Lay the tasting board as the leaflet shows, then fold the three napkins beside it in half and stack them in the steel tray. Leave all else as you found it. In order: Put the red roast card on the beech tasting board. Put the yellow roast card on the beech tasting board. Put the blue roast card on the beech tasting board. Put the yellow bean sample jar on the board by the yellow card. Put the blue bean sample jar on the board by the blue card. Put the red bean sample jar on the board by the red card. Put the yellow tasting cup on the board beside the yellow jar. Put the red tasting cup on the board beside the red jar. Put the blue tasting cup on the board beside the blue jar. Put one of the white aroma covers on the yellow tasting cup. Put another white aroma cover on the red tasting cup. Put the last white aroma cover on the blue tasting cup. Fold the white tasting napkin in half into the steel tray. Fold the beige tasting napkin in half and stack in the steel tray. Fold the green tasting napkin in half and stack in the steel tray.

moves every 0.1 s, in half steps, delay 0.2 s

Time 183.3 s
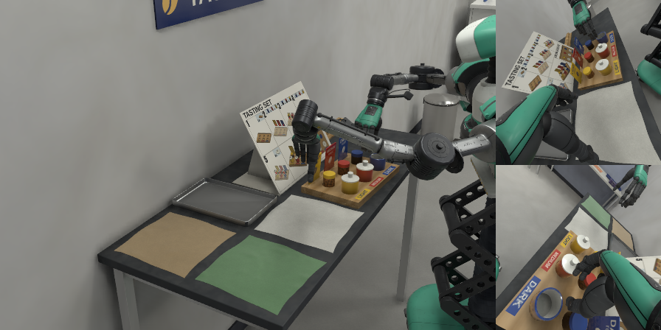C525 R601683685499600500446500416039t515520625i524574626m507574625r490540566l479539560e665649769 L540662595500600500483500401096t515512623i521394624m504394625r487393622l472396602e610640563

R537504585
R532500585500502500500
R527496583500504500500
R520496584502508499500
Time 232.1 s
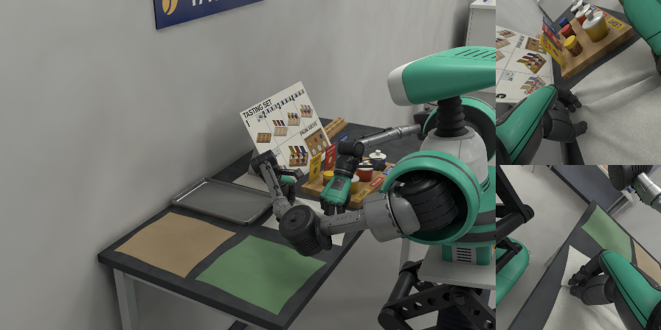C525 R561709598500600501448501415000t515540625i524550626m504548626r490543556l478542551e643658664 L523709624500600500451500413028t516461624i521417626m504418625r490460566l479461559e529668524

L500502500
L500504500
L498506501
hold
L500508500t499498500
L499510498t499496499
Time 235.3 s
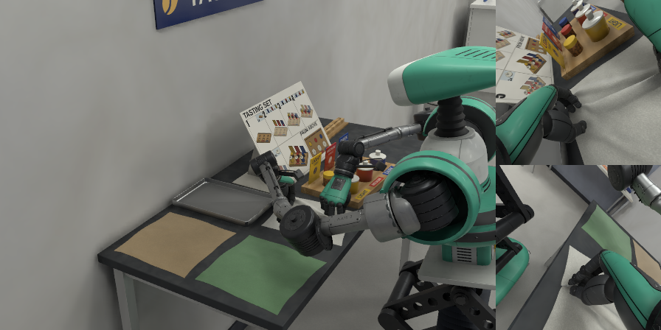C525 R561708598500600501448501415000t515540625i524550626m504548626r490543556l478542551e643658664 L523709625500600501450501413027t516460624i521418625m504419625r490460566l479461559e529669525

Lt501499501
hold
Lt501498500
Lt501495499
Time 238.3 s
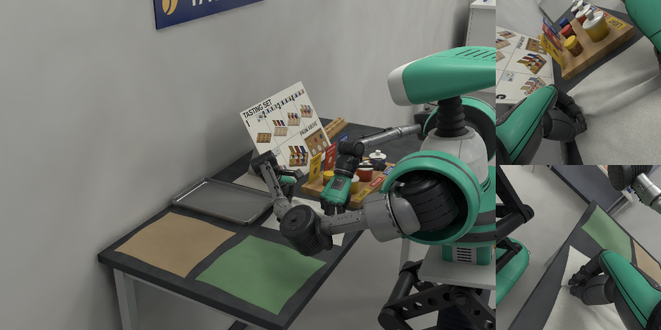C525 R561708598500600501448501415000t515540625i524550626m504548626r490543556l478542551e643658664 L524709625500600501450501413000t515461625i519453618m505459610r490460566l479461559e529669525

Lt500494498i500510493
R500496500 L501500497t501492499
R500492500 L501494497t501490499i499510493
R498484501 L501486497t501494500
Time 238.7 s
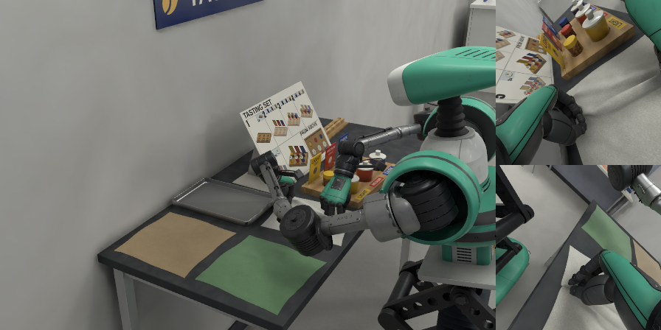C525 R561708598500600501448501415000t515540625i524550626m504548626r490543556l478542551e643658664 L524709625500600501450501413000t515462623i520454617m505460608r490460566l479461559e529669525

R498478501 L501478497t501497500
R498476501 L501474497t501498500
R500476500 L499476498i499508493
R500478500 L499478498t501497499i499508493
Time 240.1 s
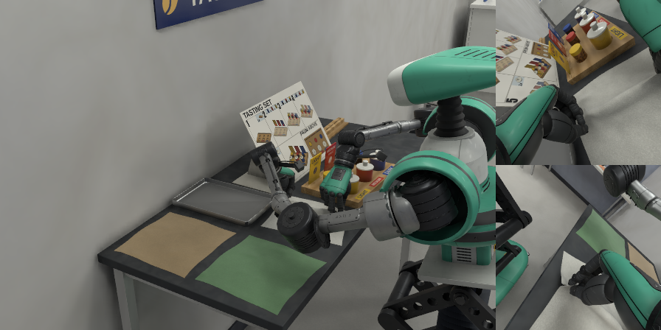C525 R561701599500600501448501415000t515540625i524550626m504548626r490543556l478542551e643656665 L524702624500600501450501413000t515466626i520458613m505462606r490460566l479461559e528667524

Lt500517500i502475505m501474506
Lt500518500i500478501m500476503
Lt500519499i500479500m500478501
Lt500519499i500480499m500481500
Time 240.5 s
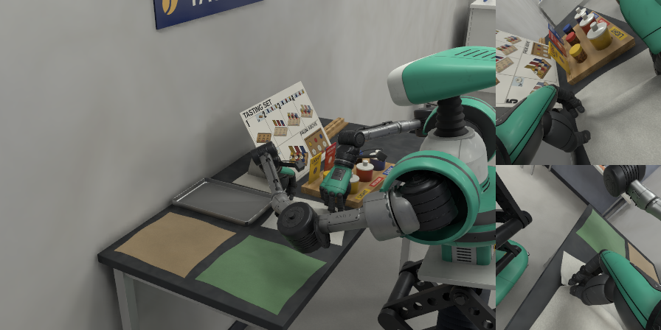C525 R561701599500600501448501415000t515540625i524550626m504548626r490543556l478542551e643656665 L524702624500600501450501413037t515480625i524428626m506428625r490460566l479461559e528666524

Lt500519500i500483500m500482500
Lt500518499i500484499m500482500
hold
Li500494499
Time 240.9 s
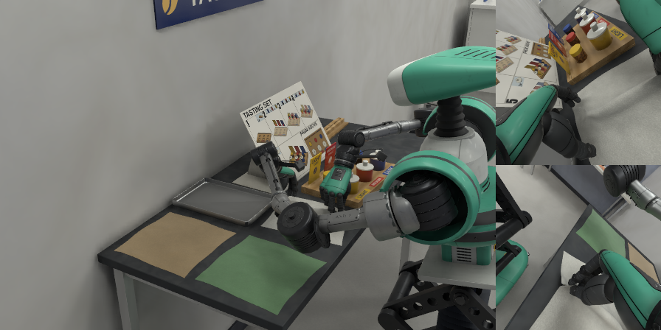C525 R561701599500600501448501415000t515540625i524550626m504548626r490543556l478542551e643656665 L524702624500600501450501413087t515504624i524402626m506403625r490460566l479461559e528666524

hold
hold
hold
hold
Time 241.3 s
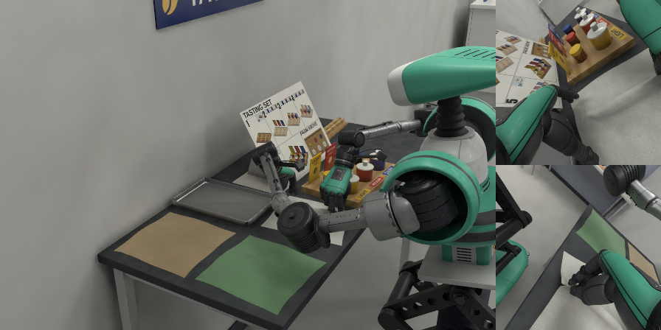C525 R561701599500600501448501415000t515540625i524550626m504548626r490543556l478542551e643656665 L524702624500600501450501413096t515512623i524395625m506394625r490460566l479461559e528666524

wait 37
L501500502
hold
L504498503
L504498503498500501500
hold
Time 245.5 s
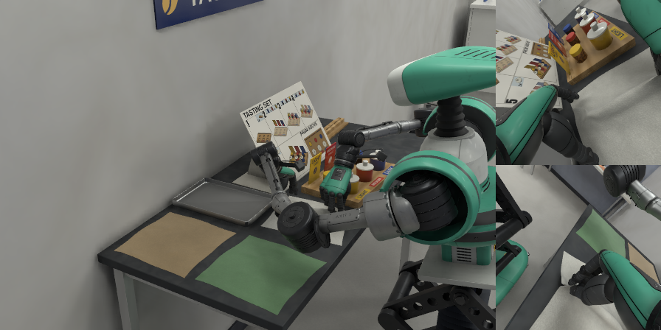C525 R561701599500600501448501415000t515540625i524550626m504548626r490543556l478542551e643656665 L524702624500600501450501413096t515512623i524395625m506394625r490460566l479461559e528666525

hold
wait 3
L500504500
L500510500
L502520499
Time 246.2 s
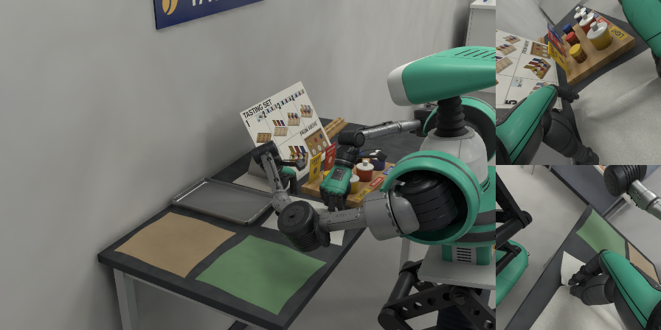C525 R561701599500600501448501415000t515540625i524550626m504548626r490543556l478542551e643656665 L524702625500600500450500413096t515512623i524395625m506394625r490460566l479461559e528666525

L503524501
L501522502
L500514500
L500508500
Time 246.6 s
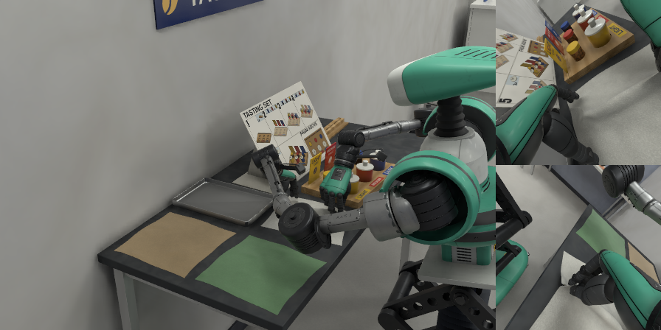C525 R561701599500600501448501415000t515540625i524550626m504548626r490543556l478542551e643656665 L525705625500600500450500413096t515512623i524395625m506394625r490460566l479461559e529668525

hold
L500500500
hold
hold
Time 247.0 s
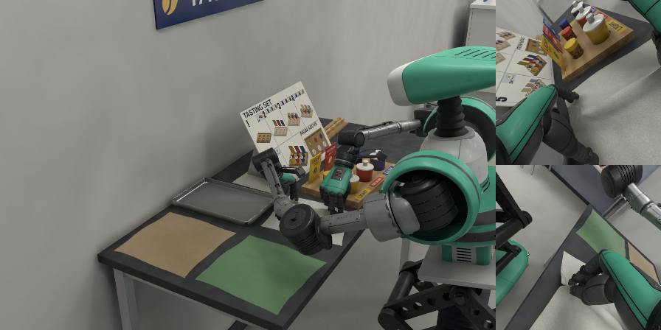C525 R561701599500600501448501415000t515540625i524550626m504548626r490543556l478542551e643656665 L525707625500600500450500413096t515512623i524395625m506394625r490460566l479461559e529668525

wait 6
L502502499
L501504497
L500504496
L499502494
L498502492
L498502492
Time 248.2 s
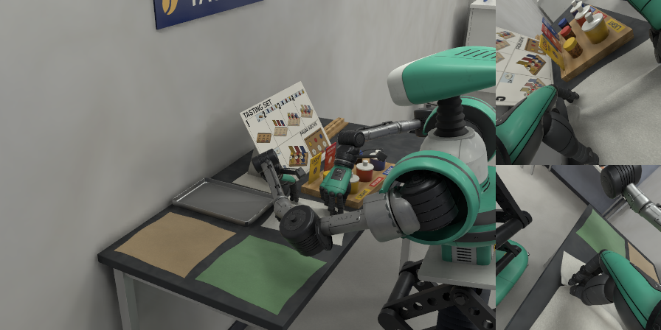C525 R561701599500600501448501415000t515540625i524550626m504548626r490543556l478542551e643656665 L525708625500600500450500413096t515512623i524395625m506394625r490460566l479461559e529669525

L499500494
hold
hold
hold
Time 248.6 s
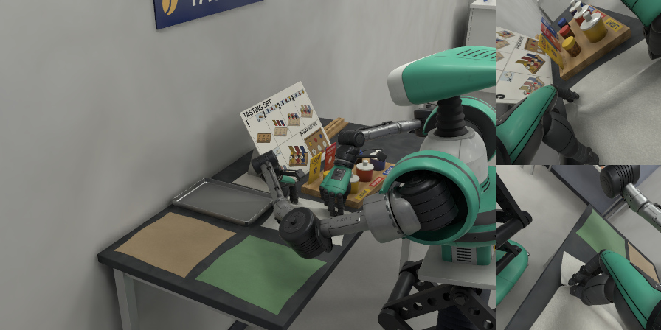C525 R561701599500600501448501415000t515540625i524550626m504548626r490543556l478542551e643656665 L524709623500600500450500413096t515512623i524395625m506394625r490460566l479461559e529669523

hold
Lt500493502i500502501m500502500
Lt500489502i500505501m500505500
Lm500505500
Li500504500m500505500
Lt500497499i500504499m500505500
Lt500497499m500505500
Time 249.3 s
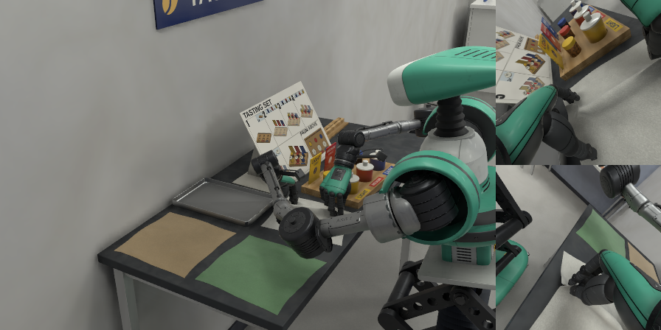C525 R561701599500600501448501415000t515540625i524550626m504548626r490543556l478542551e643656665 L524709623500600500450500413089t515503625i524400626m506398625r490460566l479461559e529669523

Lt500496500i500504500m500505500
Lt500494500i500506500m500505500
Lt500493500i500506500m500505500
Li500505500m500505500
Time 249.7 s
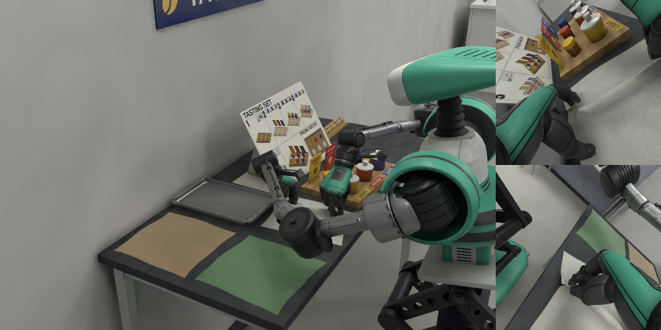C525 R561701599500600501448501415000t515540625i524550626m504548626r490543556l478542551e643656665 L524709623500600500450500413080t515499624i523405625m506404625r490460566l479461559e529669523

Lt500495500i500506500m500505500
Lt500495500i500506500m500505500
Lt500495500i500506500m500505500
Lt500495500i500506500m500505500
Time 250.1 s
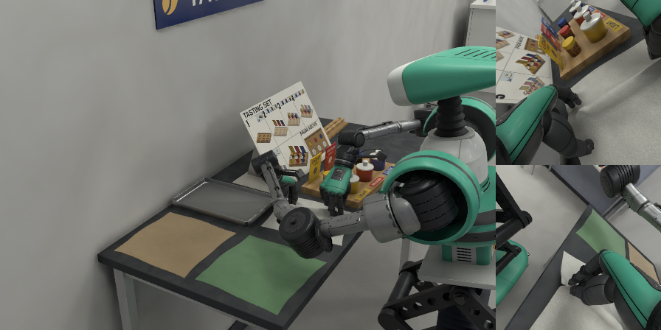C525 R561701599500600501448501415000t515540625i524550626m504548626r490543556l478542551e643656665 L524709623500600500450500413066t515492624i523412625m506410625r490460566l479461559e529669523

Lt500496500i500505500m500505500
Lt500496500i500505500m500505500
Lt500497500i500505500m500505500
Lt500497500i500505500m500505500
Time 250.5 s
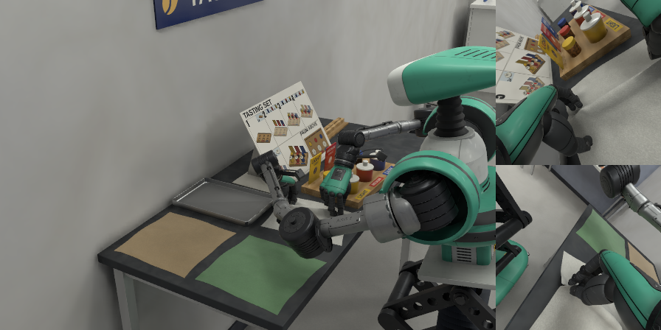C525 R561701599500600501448501415000t515540625i524550626m504548626r490543556l478542551e643656665 L524709623500600500450500413054t515486624i523420625m506416625r490460566l479461559e529669523

Lt500497500i500505500m500505500
Lt500497500i500505500m500505500
Lt500497500i500504500m500505500
Lt500497500i500504500m500505500
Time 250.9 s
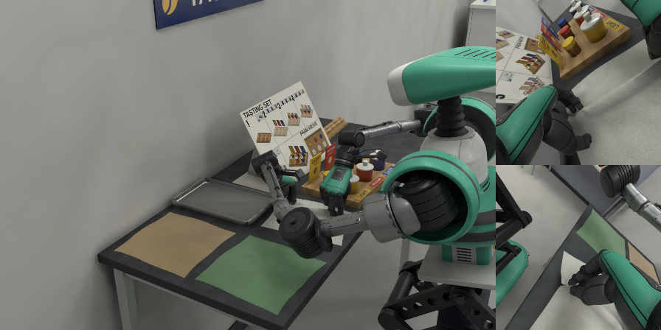C525 R561701599500600501448501415000t515540625i524550626m504548626r490543556l478542551e643656665 L524709623500600500450500413044t515483624i523425625m506422625r490460566l479461559e529669523

Lt500497500i500504500m500505500
Lt500496500i500504500m500505500
Li500504500m500505500
Lt500496500i500504500m500505500
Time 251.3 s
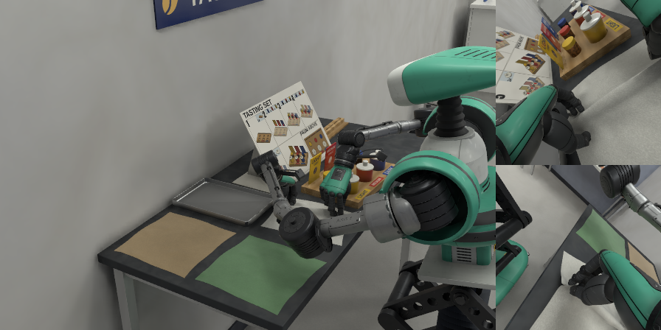C525 R561701599500600501448501415000t515540625i524550626m504548626r490543556l478542551e643656665 L524709623500600500450500413035t515479624i523431625m506428625r490460566l479461559e529669523

Lt500496500i500504500m500505500
Lt500496500i500504500m500505500
Lt500496500i500504500m500505500
Lt500496500i500505500m500505500
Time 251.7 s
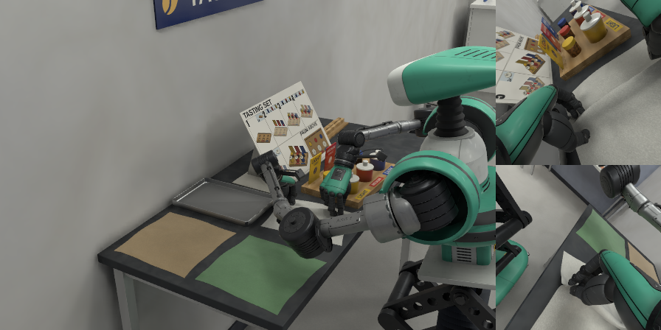C525 R561701599500600501448501415000t515540625i524550626m504548626r490543556l478542551e643656665 L524709623500600500450500413025t515475624i523435625m506434625r490460566l479461559e529669523

Lt500496500i500505500m500505500
Lt500496500i500505500m500505500
Lt500496500i500505500m500505500
Lt500496500i500505500m500505500
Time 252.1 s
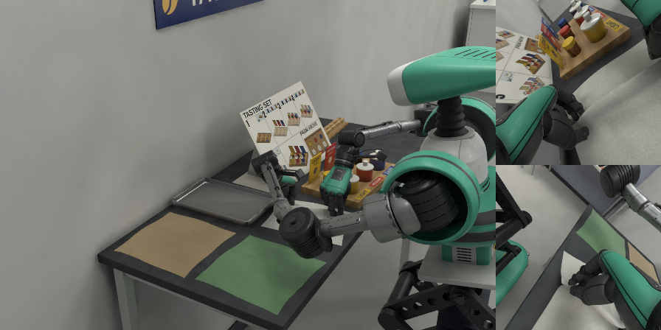C525 R561701599500600501448501415000t515540625i524550626m504548626r490543556l478542551e643656665 L524709623500600500450500413015t515470624i523441625m506440625r490460566l479461559e529669523

Lt500496500i500505500m500505500
Lt499496500i500505500m500505500
Lt499496500i500505499m500505499
Lt500495500i500505499m500506500
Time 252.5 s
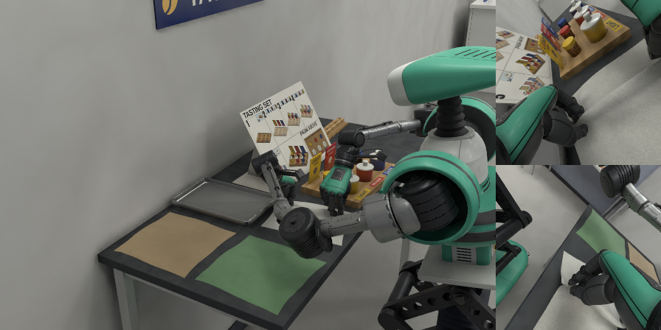C525 R561701599500600501448501415000t515540625i524550626m504548626r490543556l478542551e643656665 L524709623500600500450500413005t516466624i524447626m506446626r490460566l479461559e529669523

Lt500495500i500504499
Lt500494500m500504500
Lt500492499
Lt501489497i498505498m500506497
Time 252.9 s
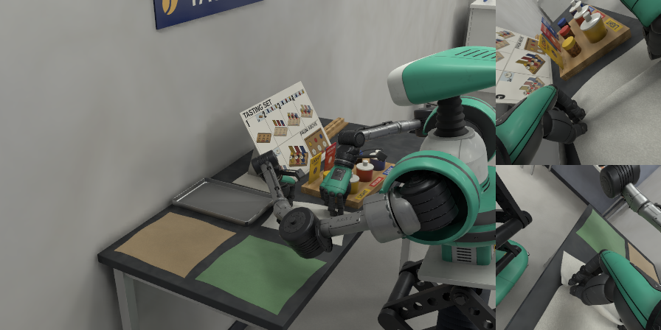C525 R561701599500600501448501415000t515540625i524550626m504548626r490543556l478542551e643656665 L524708623500600500450500413000t515463625i524450626m506451626r490460566l479461559e529669523

Lt502481493i497509496m499510494r500500498l500499498
Lt503474489i495513495m498513492r500500497l501500497
Ll501499497
Lr500500497l501499498
Lr500500497l501500498
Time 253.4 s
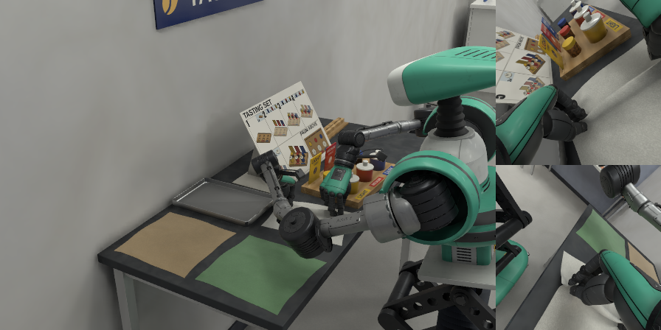C525 R561701599500600501448501415000t515540625i524550626m504548626r490543556l478542551e643656665 L524708623500600500450500413000t515462625i525451625m507451627r490460564l479461558e529669523

Ll500500498
Lr500500497l500500498
Ll500500498
Lr499499497l500499498
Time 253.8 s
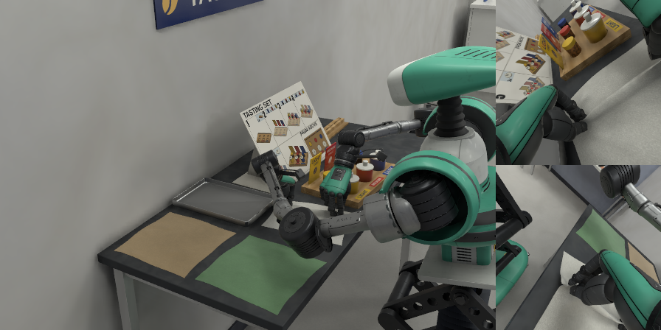C525 R561701599500600501448501415000t515540625i524550626m504548626r490543556l478542551e643656665 L524708623500600500450500413000t516462625i523450626m508451626r491460560l479460555e529669523

Ll500499498
hold
Lr500499499l500499499
R500496500 L500496500l500499499
R502492499 L498488501r500498499
R501488497 L498478501
R501484497 L496470500
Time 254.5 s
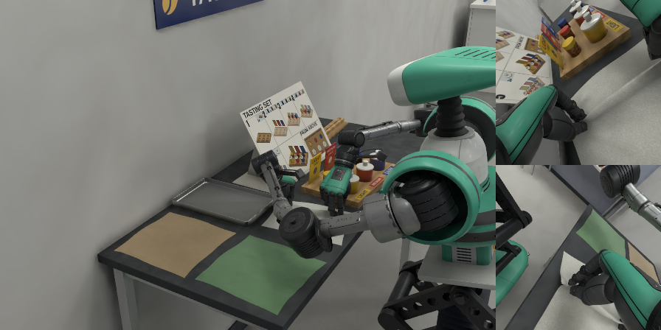C525 R561701599500600501448501415000t515540625i524550626m504548626r490543556l478542551e643656665 L524708623500600500450500413000t516462625i523450626m508451626r490459557l478458552e529669523

R502482499 L495466498
R504482498 L495466496
R504482498 L498468496
R504482498 L496470497
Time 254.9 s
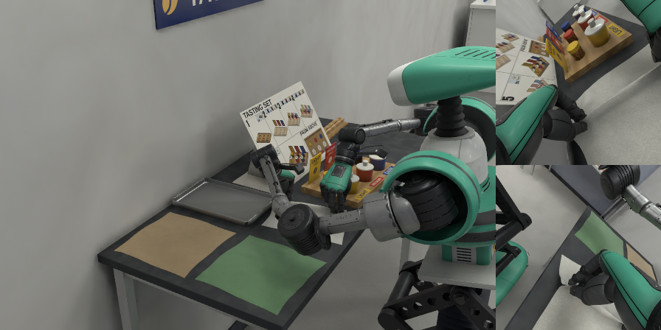C525 R561698598500600501448501415000t515540625i524550626m504548626r490543556l478542551e642655665 L523703623500600500450500413000t516462625i523450626m508451626r490458556l478458551e528667524

R502482499 L494470497
R502482499 L494468497
R502484499 L494472497
R502488499 L496478497
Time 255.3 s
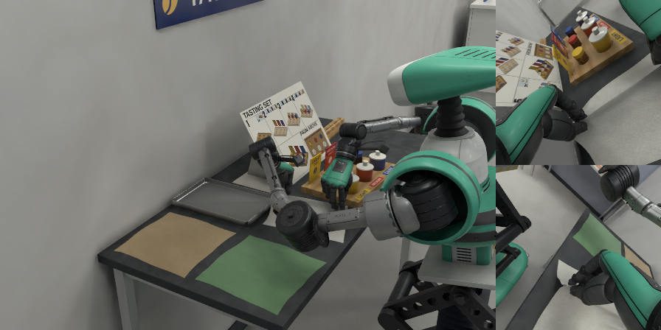C525 R562694598500600501448501415000t515540625i524550626m504548626r490543556l478542551e642654665 L523697622500600500450500413000t516462625i523450626m508451626r490458556l478458551e527665524

R500492500 L496486497
hold
hold
hold
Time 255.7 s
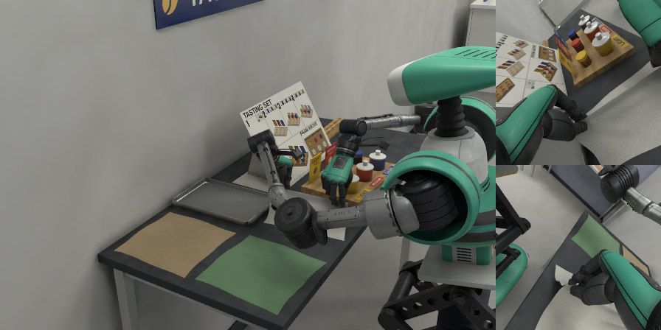C525 R562691598500600501448501415000t515540625i524550626m504548626r490543556l478542551e642653666 L522692622500600500450500413000t516462625i523450626m508451626r490458556l478458551e526663524

L500500500
R501492497 L500492500e495490496
R501482497 L499482498
R502468499 L499468498
R502458499 L501458497
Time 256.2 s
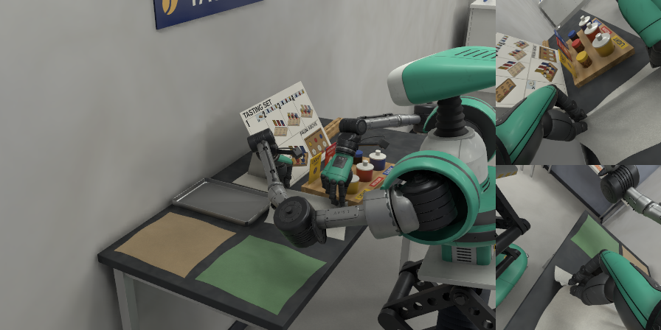C525 R562690598500600501448501415000t515540625i524550626m504548626r490543556l478542551e642653666 L522691622500600500450500413000t516462625i523450626m508451626r490458556l478458551e526662524

R502452499 L502450499
R502452499 L499450498
R501452502 L499452498
R501454502 L499452498
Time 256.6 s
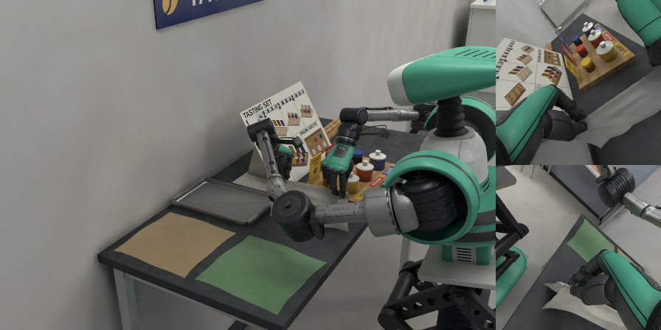C525 R562682598500600501448501415000t515540625i524550626m504548626r490543556l478542551e640651666 L522682621500600500450500413000t516462625i523450626m508451626r490458556l478458551e525659524

R500464500 L500462500
R500476500 L502474499
R501488502 L502486499
hold
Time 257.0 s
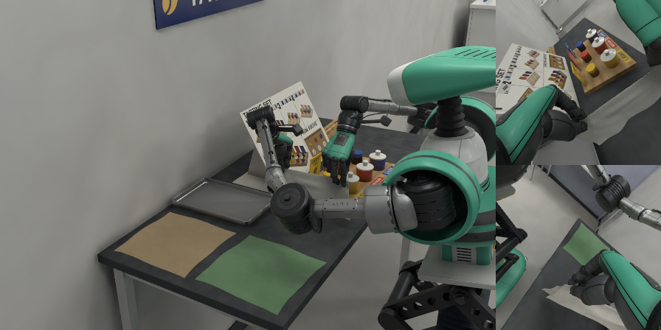C525 R562673598500600501448501415000t515540625i524550626m504548626r490543556l478542551e638649666 L522674621500600500450500413000t516462625i523450626m508451626r490458556l478458551e524654525

L500498500
hold
hold
hold
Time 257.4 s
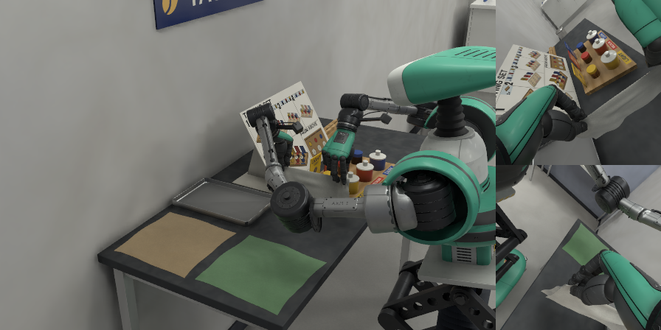C525 R562672599500600501448501415000t515540625i524550626m504548626r490543556l478542551e638648666 L522672621500600500450500413000t516462625i523450626m508451626r490458556l478458551e524654526

hold
hold
hold
hold
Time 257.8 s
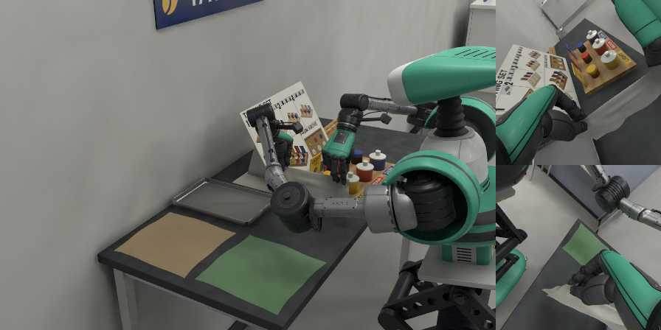C525 R562672599500600501448501415000t515540625i524550626m504548626r490543556l478542551e638648666 L522672621500600500450500413000t516462625i523450626m508451626r490458556l478458551e524654526

hold
hold
hold
hold
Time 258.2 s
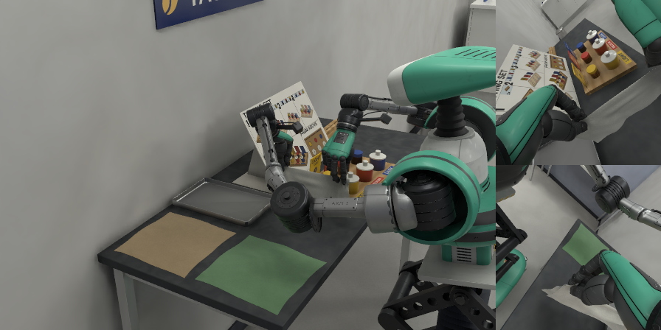C525 R562672599500600501448501415000t515540625i524550626m504548626r490543556l478542551e638648666 L522672621500600500450500413000t516462625i523450626m508451626r490458556l478458551e524654526

hold
hold
B503500500
B509499500
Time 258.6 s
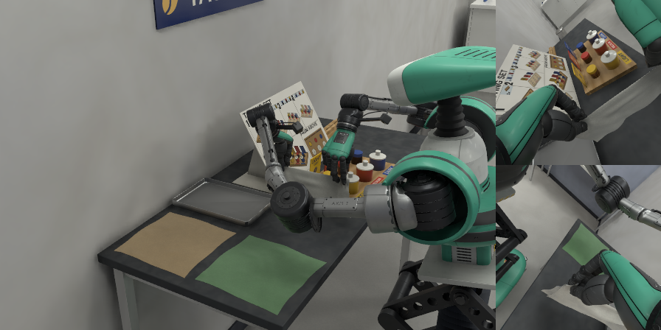C525 R562672599500600501448501415000t515540625i524550626m504548626r490543556l478542551e638648666 L522672621500600500450500413000t516462625i523450626m508451626r490458556l478458551e524654526

B516498499
B523498498
B528498498
B533497498
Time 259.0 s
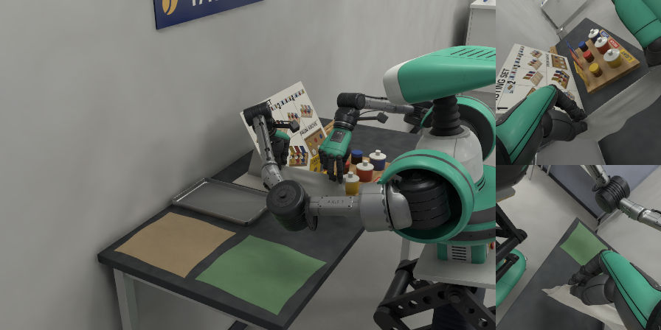C525 R559672601500600502448501415000t515540625i524550626m504548626r490543556l478542551e635648668 L519672623500600500450500413000t516462625i523450626m508451626r490458556l478458551e521654528

R499498498 B536497498
B537497498
B537496498
B536496498
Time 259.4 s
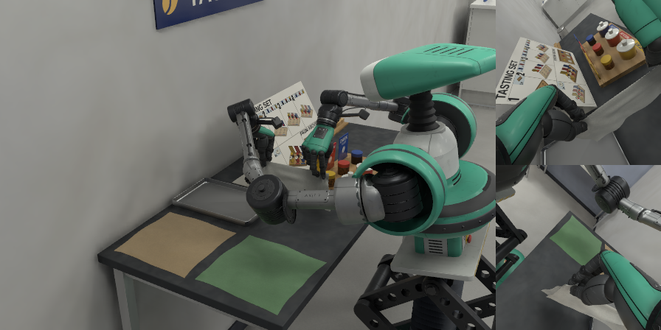C525 R547672609500600501447501415000t515540625i524550626m504548626r490543556l478542551e625648676 L507672632500600500450500414000t516462625i523450626m508451626r490458556l478458551e510654536

B534497498
B530498498
B525498498
B518498499
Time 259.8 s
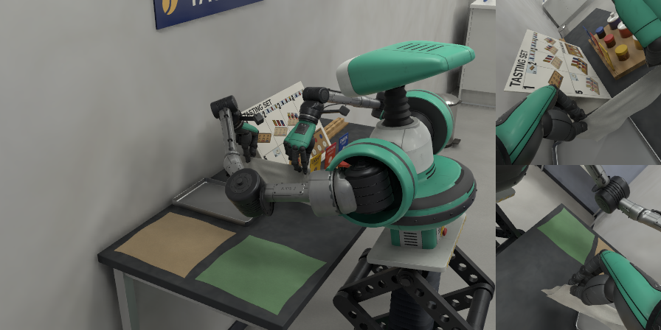C525 R535672618500600501447501415000t515540625i524550626m504548626r490543556l478542551e613648684 L495672641500600500449500414000t516462625i523450626m508451626r490458556l478458551e497654545

B511499500
hold
hold
hold
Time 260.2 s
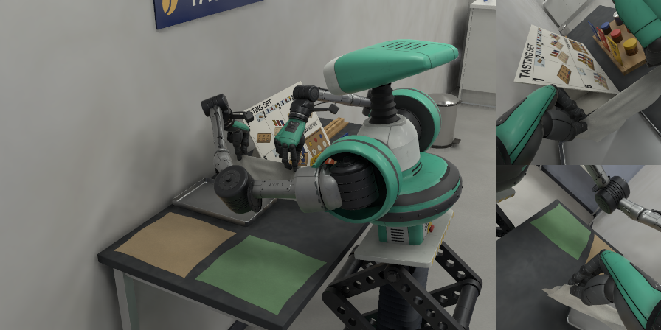C525 R529672622500600501447501415000t515540625i524550626m504548626r490543556l478542551e607648689 L490673645500600500449500414000t516462625i523450626m508451626r490458556l478458551e491654550

hold
hold
hold
hold
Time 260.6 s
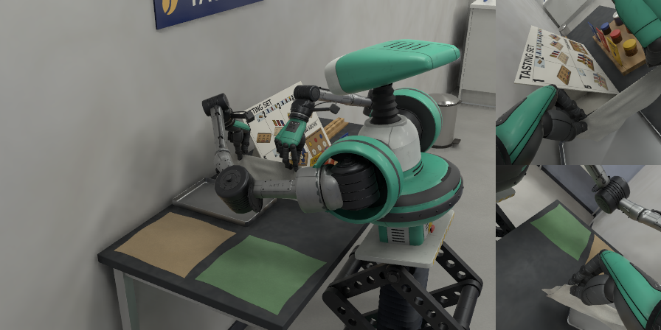C525 R530672622500600501447501415000t515540625i524550626m504548626r490543556l478542551e607648689 L490672645500600500449500414000t516462625i523450626m508451626r490458556l478458551e490654550

hold
hold
hold
hold
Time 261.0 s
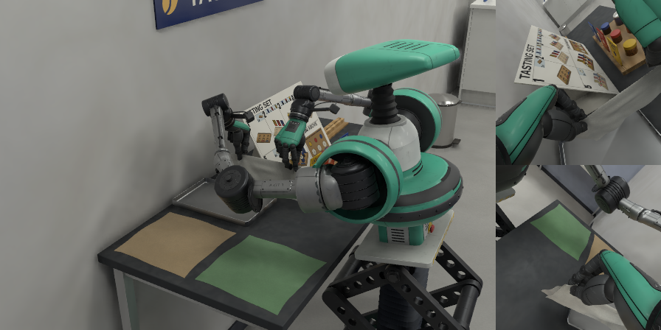C525 R530672622500600501447501415000t515540625i524550626m504548626r490543556l478542551e607648689 L490672645500600500449500414000t516462625i523450626m508451626r490458556l478458551e490654550

hold
hold
hold
hold
